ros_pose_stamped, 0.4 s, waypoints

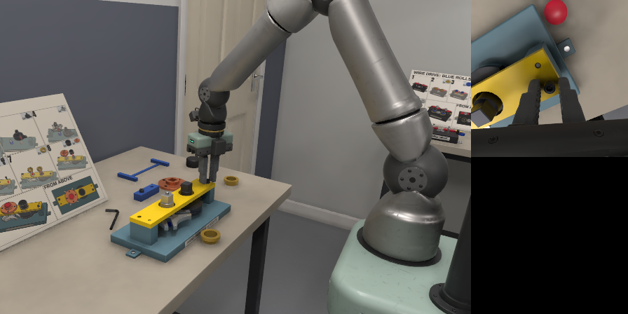R 517 -50 947, 1 1 -100, -43 -90 -1, 20. Camera 52 833 1360, 38 -86 -33, -90 -43 8
pose: {position: {x: 0.5171, y: -0.0501, z: 0.9474}, orientation: {x: -0.976, y: 0.219, z: -0.005, w: 0.005}}
gripper: {position: 0.0202}

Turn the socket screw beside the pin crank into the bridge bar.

pose: {position: {x: 0.5169, y: -0.0503, z: 0.9473}, orientation: {x: -0.975, y: 0.220, z: -0.005, w: 0.005}}
gripper: {position: 0.0162}
